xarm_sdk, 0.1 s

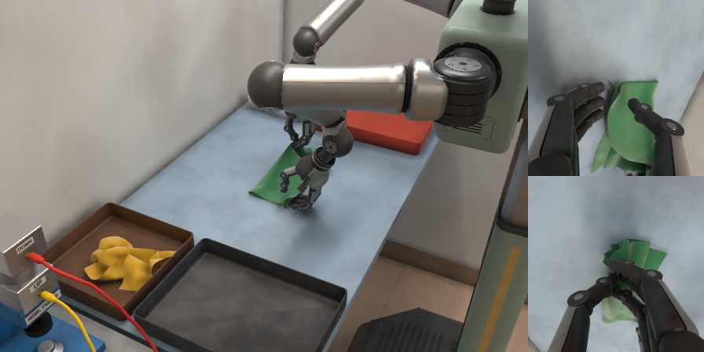R 525 -93 87, 0 0 -100, -100 3 0, 0, tips 0 -5 146, 23 -1 144, 0 11 149, -23 -4 144. L 455 103 38, 50 -2 -87, 86 -2 50, 34, tips 0 27 145, 23 -25 146, 0 -25 146, -23 -25 147. Base. Camera -25 1227 933, 37 -74 -56, -89 -45 0
right.set_servo_cartesian([525.4, -92.8, 87.1, -179.9, 0.1, -91.7])
right.set_gripper_position(0)
right.move_thumb(0.0, -5.0, 145.8)
right.move_index(23.0, -0.9, 144.4)
right.move_middle(0.0, 11.0, 148.9)
right.move_ring(-23.0, -3.7, 144.5)
left.set_servo_cartesian([455.4, 103.2, 38.0, 149.9, 0.2, 88.4])
left.set_gripper_position(230)
left.move_thumb(0.0, 26.8, 144.9)
left.move_index(23.0, -24.6, 146.5)
left.move_middle(0.0, -25.0, 146.4)
left.move_ring(-23.0, -24.7, 146.5)
base.move(0.0, 0.0, 0.0)

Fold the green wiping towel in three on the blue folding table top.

right.set_gripper_position(2)
right.move_thumb(0.0, 7.5, 139.6)
right.move_index(23.0, -1.2, 144.3)
right.move_middle(0.0, -1.5, 144.3)
right.move_ring(-23.0, -4.4, 143.6)
left.set_servo_cartesian([461.2, 103.2, 37.1, 149.9, 0.2, 88.5])
left.set_gripper_position(232)
left.move_thumb(0.0, 26.9, 144.9)
left.move_index(23.0, -24.4, 146.2)
left.move_middle(0.0, -24.7, 146.2)
left.move_ring(-23.0, -24.1, 146.3)
